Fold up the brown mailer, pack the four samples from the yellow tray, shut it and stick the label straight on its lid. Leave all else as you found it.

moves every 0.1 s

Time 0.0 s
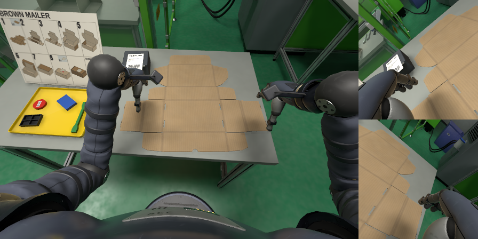C558 R567602323500600500506500600096t515488623i521606624m504606625r487607622l472604602e610611265 L469611345500600500493500400096t515512623i521394624m504394625r487393622l472396602e437625283

hold
Lt507496501i500497499m500499500
Lt537473501i501491496m500491499r500496499
Lt558443487i503475486m500478495r499487495l497496497
Lt552417467i505469479m500461482r497472485l494491493
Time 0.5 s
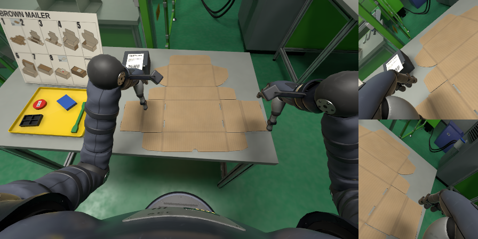C558 R567602323500600500506500600096t515488623i521606624m504606625r487607622l472604602e610611265 L469611345500600500493500400090t550490624i522386621m504384624r487389620l471395602e437625283

Lt513411453i505469475m500464479r495469480l490484486
Lt487436462m500480487l491484485
Li501497496m501492493r498491492l494492492
Lt490490494i498505505m500501500l497497497
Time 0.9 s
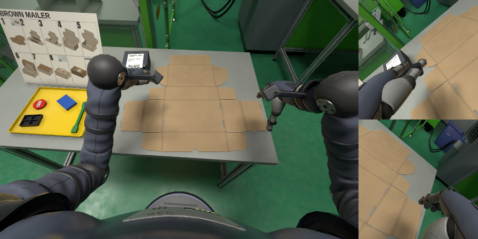C558 R567602323500600500507500600096t515488623i521606624m504606625r487607622l472604602e610611265 L469611346500600500493500400033t564402577i527357598m504351606r483358601l462382591e437625283

Lt495505505i493528522m500522513r501512509l499501500
Lt492520512i491558527m499575515r502551520l502523512
Lt481535511i493577518m501596485r506590498l510563506
Lt470544501i497561506m502580459r507587460l515576477
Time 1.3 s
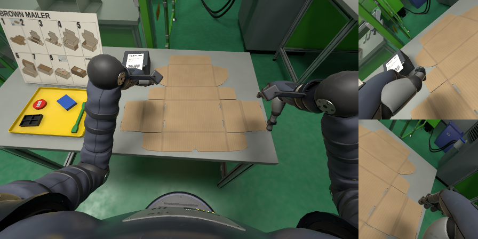C558 R567602323500600500506500600096t515488623i521606624m504606625r487607622l472604602e610611265 L469611345500600500493500400000t552417588i517412628m504419621r486408620l465408605e437625283

Lt472537494r505552450l512553456
Lm501509480r502514466
Li500504499m501502493l503501483
Lt496503496i500504499m501501494r500500494l501500495
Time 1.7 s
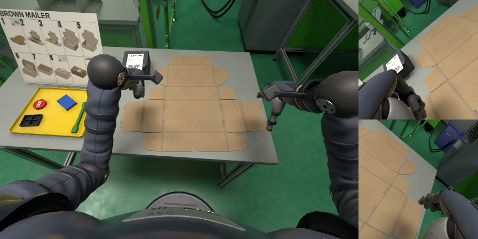C558 R567602323500600500507500600096t515488623i521606624m504606625r487607622l472604602e610611265 L469611345500600500493500400000t524454583i517447626m506456579r490460570l477461561e437625283

Rm500498500 Lt497502498i500504499m500500495
Ri498500500m500481499r500489501l500498501 Lm500500497
Ri496500500m500456485r500458494l502476507 Li500503499
Ri495500500m502444462r502436467l506446496
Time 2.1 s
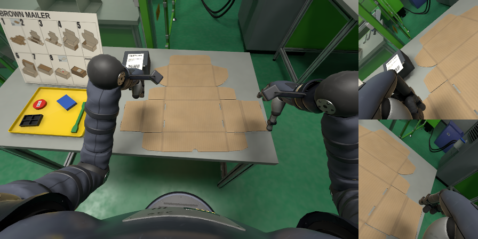C558 R567602323500600500507500600093t515488623i519606624m504586623r487592623l472599605e610611265 L469611345500600500493500400000t522455581i517451625m506456574r490460566l478461559e437625283

Ri496500500m502457456r503447447l507438468
Rm502480467r502475452l504460454
hold
Rm500498493r500500493l501500485
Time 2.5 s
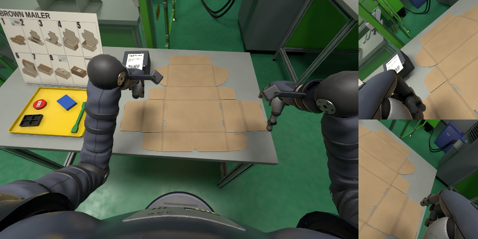C558 R567602323500600500507500600071t515488623i515605624m506543579r490540569l478539566e610611265 L469611346500600500493500400000t521455581i517452625m506456574r490460566l478461559e437625283

Rt500502501i500499501m500500495r500500498l501500497
R499503505501498500500l501500498e505498496 L504500500502500500500e496500499
R499507513503495501500t500501500i500499500r500500499l500500497e511494491 L510501499504501499500e490499499
R497511524505492502500t500503501i500499500e510495488 L518503498507502499500e485499497
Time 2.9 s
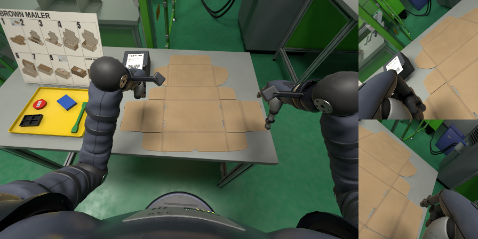C558 R567603326500600502503498600068t515489623i516602625m506543574r490540567l479539562e612610263 L471611346501600503493503400000t521455581i517452625m506456574r490460566l478461559e435625282

R495515533507489503500t500514503i500488503m500500499r500500498l500500497 L525506496510503499500e485501493
R495518538508487503500t500506501i500497500m500500501r500501500l501500499 L528508495511504498500
R495518539509486504500t500504500i500499499 L529510495511504498500
R496518539509486504500t500502500i500499500m500500501r500500501 L528511496512503498500
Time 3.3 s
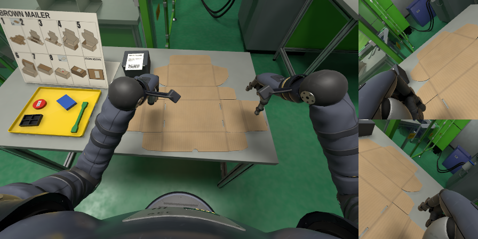C558 R564610342494599512485488598056t515498625i516593627m506543574r490540566l479539560e612611260 L483614344503598518488518402000t521455581i517452625m506456574r490460566l478461559e432627277

R497517540510486504500t500512502i500491501m500500498r500500498l500500498 L526514496512503498500
R496517541510486503500t500502499i500506498m500500499r500499500l499500500 L525516497511504498500
R495518541509487503500t500504497i499502497l500500501 L525517498511504498500e496505480
R495518540509487504500t500502493i499505497m500500501r500500501l500500501 L525517498512503498500
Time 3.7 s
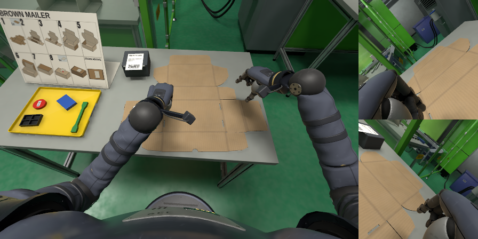C558 R562618360486597522466475591049t516503625i515591628m506543573r490540566l478539559e609612263 L494620344507594535484535408000t521455581i517452625m506456574r490460566l478461559e432630268

R494518539510486504500t500508488 L524518498512503498500
R495517538510486504500t500511484i500494489 L524519497510504498500
R495517539509487504500t500505490i501490483 L523521497508503498500
R495517540509487503500t500505492i501490483 L522524499507503498500
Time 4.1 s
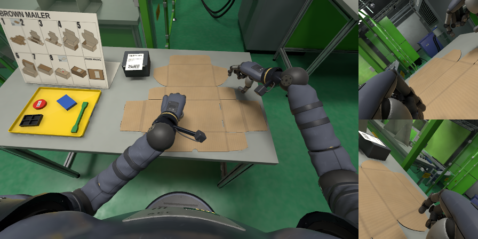C558 R560625377475592530450461578033t516514610i515582617m506543574r490540566l478539560e605612271 L505629343511587548481549415000t521455581i517452625m506456574r490460566l478461559e432632260

R496518541509486503500t500504496i501491490 L520526501507503498500e502502490
R497515536508488503500t500504497i500496497 L515523502506502499500
R497510528507491502500t500504499i500496500 L510518502504502499500
R497505517505495501500t500504499i500497499 L506511501
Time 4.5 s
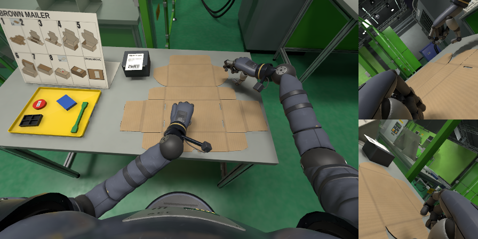C558 R558632392466587534439451563026t516518606i516575608m506543574r490540566l478539560e596609284 L512638344514582555479557420000t521455581i517452625m506456574r490460566l478461559e433633256

R498502506502498501500t501511498i502490497m500500497r500501498l501500498
Rt501502500i501497499m501500500r500501500l501500500
Rt501508498i501491497m500500498r500500498l501500498
Rt500496501i499504502m500500502r500500501l500500501
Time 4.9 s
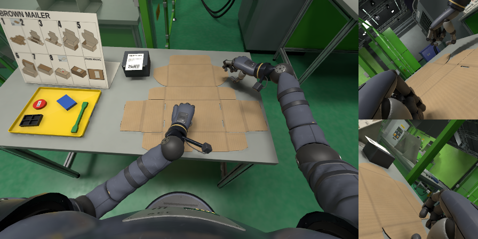C558 R557632394464586535439450561016t517525605i518568606m506543573r490541565l479539559e594609286 L513639344515582555479557421000t521455581i517452625m506456574r490460566l478461559e434633256

R500500500t500497501
hold
Rr500500501
L499499501
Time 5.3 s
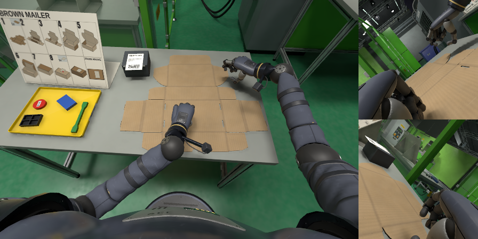C558 R557632394464586535439450561020t517522606i517572608m506543574r490540566l479539560e595609286 L513639344515582555479557421000t521455581i517452625m506456574r490460566l478461559e434633256

hold
L500500500
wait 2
L500501500
L500503500
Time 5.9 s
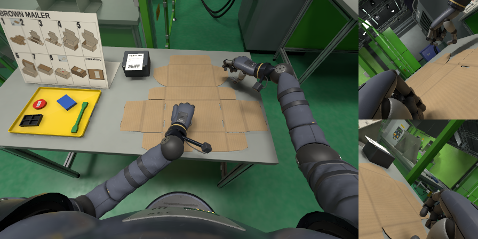C558 R557632394464586535439450561021t517522606i517572608m506543574r490540566l479539560e595609286 L513640344515582555479557421000t521455581i517452625m506456574r490460566l478461559e434633256

L500503500
L500503499
L500503499
L500504500
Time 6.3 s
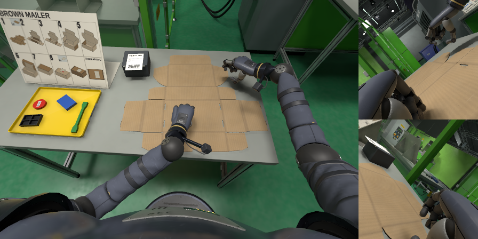C558 R557632394464586535439450561021t517522606i517572608m506543574r490540566l479539560e595609286 L513641344515582555479557421000t521455581i517452625m506456574r490460566l478461559e434633256

L500504500
L500503500
L500503500
L500503500
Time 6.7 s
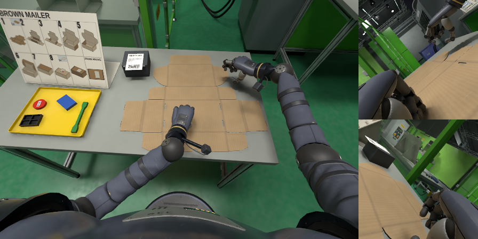C558 R557632394464586535439450561021t517522606i517572608m506543574r490540566l479539560e595609286 L513643344514582555479557421000t521455581i517452625m506456574r490460566l478461559e434633255

L500503500
L500504500
L500504500
L500505500
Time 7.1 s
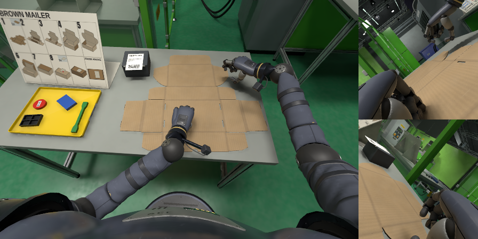C558 R557632394464586535439450561021t517522606i517572608m506543574r490540566l479539560e595609286 L513644344515582555479557421000t521455581i517452625m506456574r490460566l478461559e434633255

L500500500
hold
hold
hold
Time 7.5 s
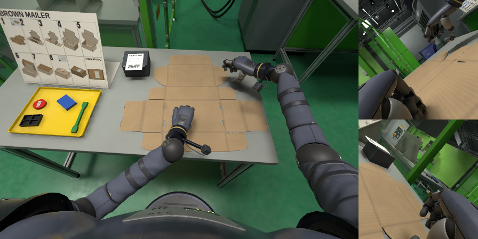C558 R557632394464586535439450561021t517522606i517572608m506543574r490540566l479539560e595609286 L513643344515582555479557421000t521455581i517452625m506456574r490460566l478461559e434633255

Li500501500
hold
L500501500
L500503500
L500505500
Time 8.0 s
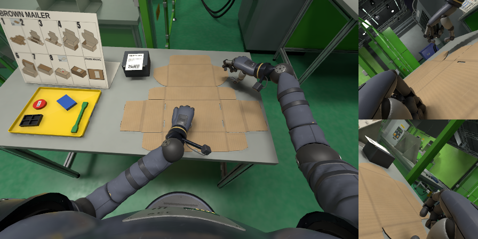C558 R557632394464586535439450561021t517522606i517572608m506543574r490540566l479539560e595609286 L513644344515582555479557421000t521456581i517452625m506456574r490460566l478461559e434633255

L500505500500500500500
L500505500
L500506501
hold
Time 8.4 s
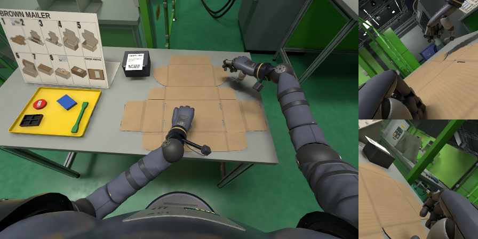C558 R558632394464586535439450561021t517522606i517572608m506543574r490540566l479539560e595609286 L513644345515582556479558421000t521456581i517452625m506456574r490460566l478461559e434633255

hold
L500507500
Li500502499
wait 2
R500503502498500498500 Li500501500
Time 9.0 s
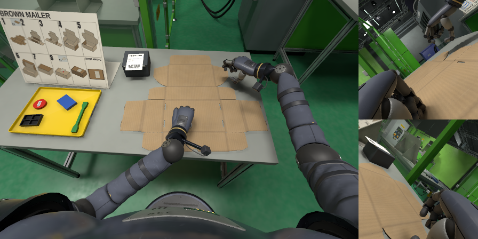C558 R557632394464586535439450561021t517522606i517572608m506543574r490540566l479539560e595609286 L513644344515581556479558421000t521456581i517452625m506456574r490460566l478461559e434634254

R499507504496499495500
R499510505493499493500
R499513506491499491500 Li501503499
R499514507491498490500
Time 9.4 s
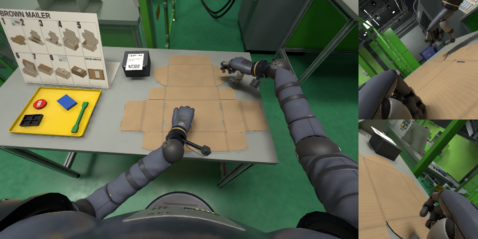C558 R557636395473593526433462564021t517522606i517572608m506543574r490540566l479539560e594605291 L513644344515582556479558421000t521456581i517450625m506456574r490460566l478461559e434634254

R498514507490498490500
R498514507490498490500
R498514507491499490500 Li500503499
R498512506493499492500
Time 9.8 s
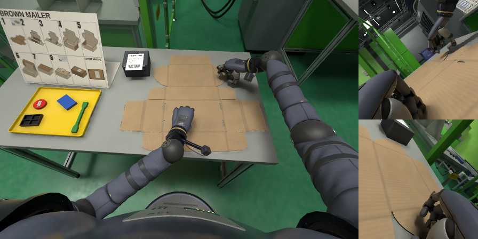C558 R557643397486598512427482566021t517522606i517572608m506543574r490540566l479539560e589598300 L513644344515581556479558421000t521456581i517451625m506456574r490460566l478461559e434633254

R499508505495499494500
Li500504499
R500501501499500499500
hold
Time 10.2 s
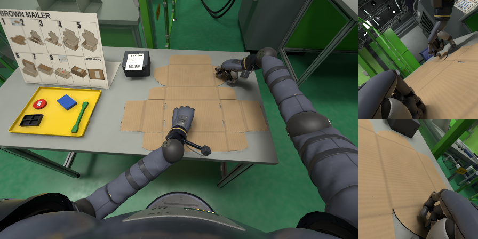C558 R557645398492599507426489566021t517522606i517572608m506543574r490540566l479539560e586595303 L513644344515581556479558421000t521456581i517451625m506456574r490460566l478461559e434634254

Li501505498
hold
Li501506498
Li500504499
R501502502
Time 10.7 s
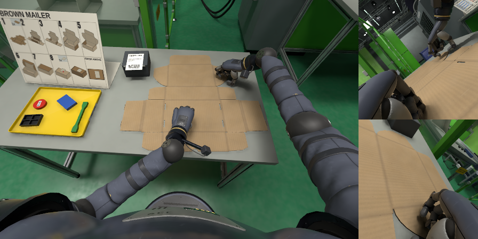C558 R557645398492599507426489566021t517522606i517572608m506543574r490540566l479539560e586595303 L513644344515581556479558421000t521456581i517451625m506456574r490460566l478461559e434634254

Li501506498
hold
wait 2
R500502501 Li501506498
R500503501
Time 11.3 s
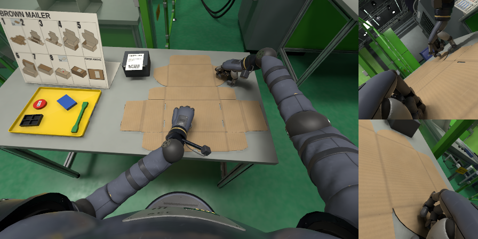C558 R557645399492599507426489566021t517522606i517572608m506543574r490540566l479539560e586595303 L513644344515581556479558421000t521456581i517451625m506456574r490460566l478461559e434634254

R500503501
R500503501
R500503501 Li501506497
R500503501 Li501507497
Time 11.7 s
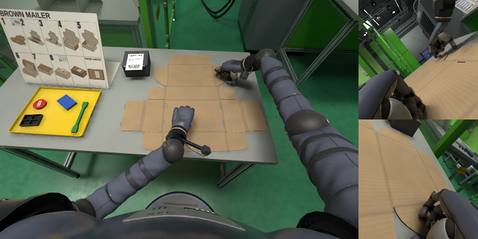C558 R557646399492599507426489566021t517522606i517572608m506543574r490540566l479539560e585595304 L513644345515581556479558421000t521456581i517451625m506456574r490460566l478461559e434633254

R500503500
R500503500
Li501505498
hold
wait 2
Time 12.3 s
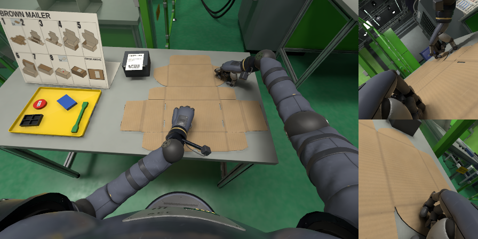C558 R557647399492599507426489566020t517522606i517572608m506543574r490540566l479539560e585595303 L513644345515581556479558421000t521456581i517450625m506456574r490460566l478461559e434634254

Li501505499
hold
Li501506498
Rt500498501i500502500 Li502510496
R500499502t499496501i499503500
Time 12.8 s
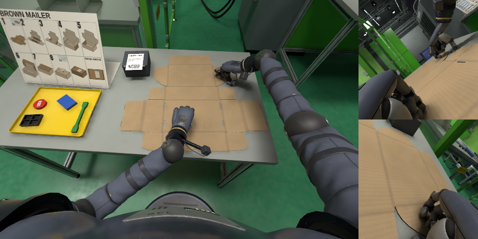C558 R557647399492599507426489566021t517522606i517573608m506543574r490540566l479539560e585595303 L513644345515581556479558421000t521456581i518451625m506456574r490460566l478461559e434634254

R498496503501500501500i500502500 Li502511496
R497495504502500502500t499494500i499505500 L500507500i501510496
R497495503t500498500i500502500 Li501510496
R497494503501500502500t499494504i499506504
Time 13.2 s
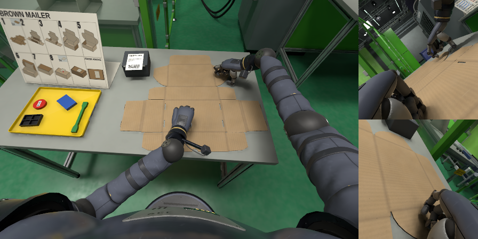C558 R555645400490599509426486566029t516516607i516577608m506543574r490540566l479539560e585595304 L513644345515581556479558421000t521456581i518453624m506456574r490460566l478461559e434633254

R496493504502500502500t499496504 Li501508497
hold
R499499501 Li501507497
hold
Li501506498
Li501508497
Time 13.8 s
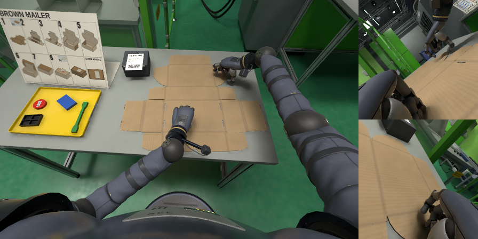C558 R554643401488599511426484566035t515512611i515581612m506543574r490540566l479539560e585595304 L513644345515581556479558421000t521456580i517453624m506456574r490460566l478461559e434633254

R500501500499500499500
R499502500498500498500 Li501506498
R498503501498500497500
R499503501498500497500
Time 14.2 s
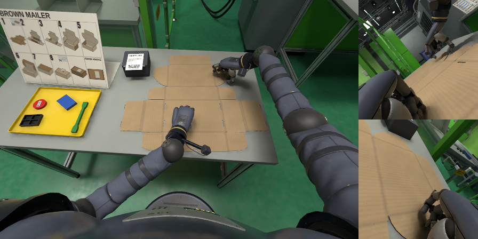C558 R554644400492599508426488566035t515512611i515581612m506543574r490540566l479539560e584594304 L513644345515581556479558421000t521456580i517453624m506456574r490460566l478461559e434633254

R500503501498500498500 Li501505498
R500503501
R499503501499500499500 Li500505498
R499503501 Li500504498
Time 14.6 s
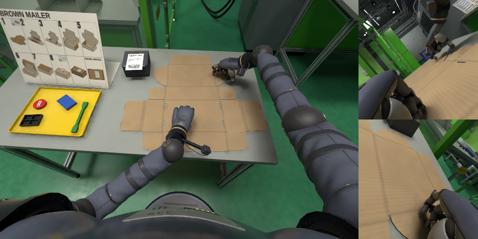C558 R554645401493600506426491566035t515512611i515581612m506543574r490540566l479539560e583593306 L513644345515581556479558421000t521456580i517453624m506456574r490460566l478461559e434633254

R499503501 Li501505498
R500503501 Li500504499
R500503500
R500503500
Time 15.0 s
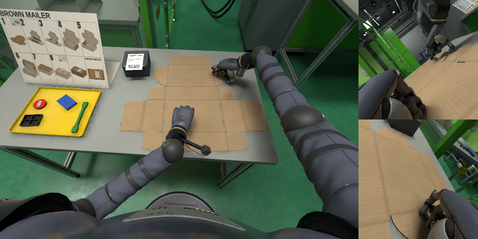C558 R554646401493600506426491566034t515513611i515581612m506543574r490540566l479539560e582593306 L513644345515581556479558421000t521456581i517452625m506456574r490460566l478461559e434633255

R500504500
R500500501
Li501506498
Rt501500500
hold
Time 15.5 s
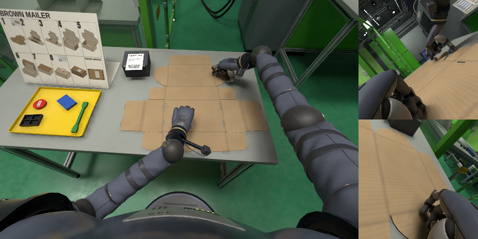C558 R554646401494600506426491566035t515512611i515581612m506543574r490540566l479539560e582593306 L513644345515581556479558421000t521456581i517452625m506456574r490460566l478461559e434633254

Li501506498
hold
R500501501
R499502502
R498502502
R497502502
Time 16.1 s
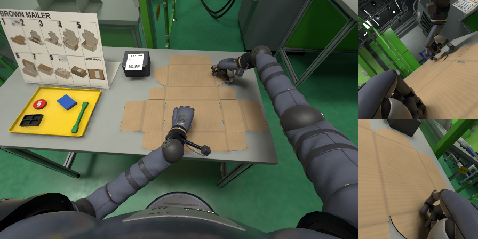C558 R553646401494600506426491566034t515513611i515581612m506543574r490540566l479539560e581593306 L513644345515581556479558421000t521456581i517452625m506456574r490460566l478461559e434633255

R497502503 Li501506497
R498502503
R498502503 Li501507497
R498502502t499500501
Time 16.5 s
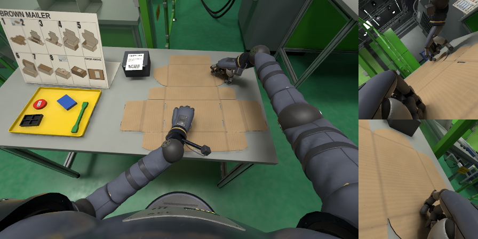C558 R552646402494600506426491566034t515513611i515581612m506543574r490540566l479539560e580592307 L513644345515581556479558421000t521456581i517451625m506456574r490460566l478461559e434634255

R497502502 Li500503499
R497502502 Li500505499
R498503503
R498503503 Li501507497
